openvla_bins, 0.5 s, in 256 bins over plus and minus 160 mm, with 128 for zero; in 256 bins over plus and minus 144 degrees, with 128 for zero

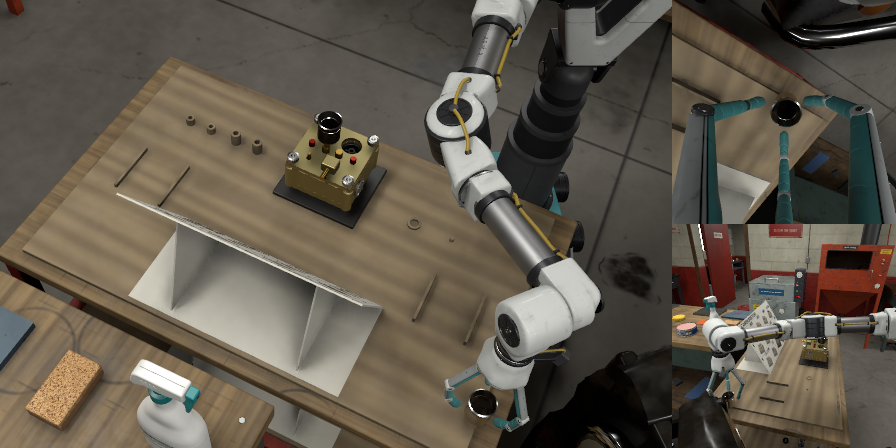R 239 291 1256, -7 56 83, -43 73 -53, 66, tips 0 -39 199, 35 20 199, -34 20 200. Base. Camera 1250, 7 -56 -83

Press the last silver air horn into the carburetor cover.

128 131 132 128 128 128 76 128 132 128 126 127 128 132 126 127 128 128 128
